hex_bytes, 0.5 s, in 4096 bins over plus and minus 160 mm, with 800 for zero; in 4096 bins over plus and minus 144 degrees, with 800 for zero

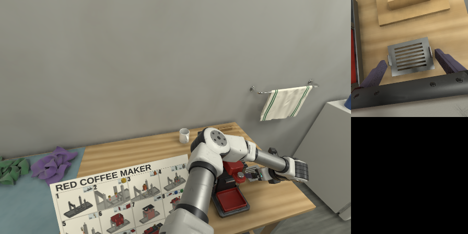R 395 655 472, -15 82 56, 96 0 27, 110. Base. Camera 680, 0 57 82, 100 0 0

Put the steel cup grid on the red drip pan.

8048017F9800800800346800800800
